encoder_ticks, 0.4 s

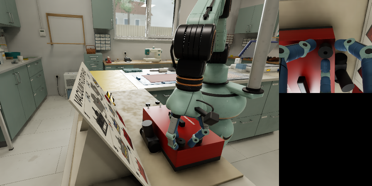R joints -41 50 65 -4 61 77, 475 422 103, 0 0 -100, 84 -55 0, 36, tips 0 -26 147, 22 13 146, -23 13 147. Torso joints 311. Base. Camera 690 705 353, -30 -90 -33, -95 31 2
1577,2616,2792,2001,2742,2921,36,0,-26,147,22,13,146,-23,13,147,311,0,0,2048

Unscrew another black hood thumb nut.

1576,2614,2796,2000,2737,3493,36,0,-26,146,22,13,146,-23,14,147,311,0,0,2048
